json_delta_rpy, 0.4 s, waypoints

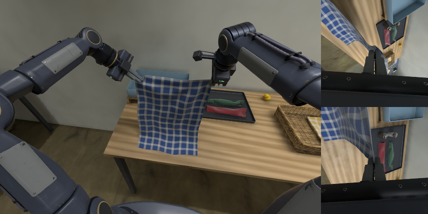R 561 -132 382, 42 -1 -91, 91 0 42, 2. L 551 178 376, 29 -58 -76, 79 -31 53, 2. Base. Head 8 45. Camera 54 12 725, 70 10 -71, 14 -99 0

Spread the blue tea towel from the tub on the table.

{"right": {"position": {"x": 32.0, "y": -0.8, "z": -24.7}, "rotation": {"roll": 0.0, "pitch": 0.0, "yaw": 0.1}, "grip": 0.00}, "left": {"position": {"x": 32.2, "y": -0.6, "z": -24.8}, "rotation": {"roll": -0.2, "pitch": -0.3, "yaw": 0.3}, "grip": 0.00}}
